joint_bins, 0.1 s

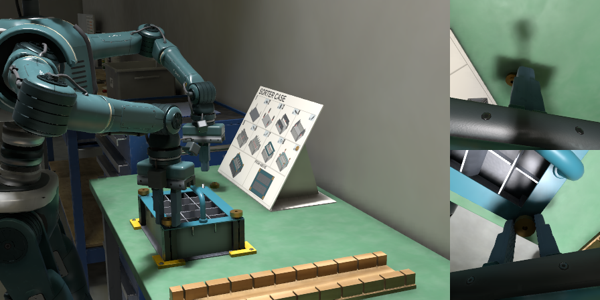R joints 61 81 -82 131 -107 77 -4, 308 -316 94, 0 0 -100, 83 -56 0, 27. L joints 95 36 -119 102 -92 64 -45, 442 158 75, 1 0 -100, -93 36 -1, 0. Torso joints 478. Base. Camera 247 -1567 529, 14 96 -23, 99 -15 -3

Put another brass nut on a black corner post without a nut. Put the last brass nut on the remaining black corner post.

128 128 128 128 128 128 128 2 129 125 125 129 121 129 131 93 128 128 128 128
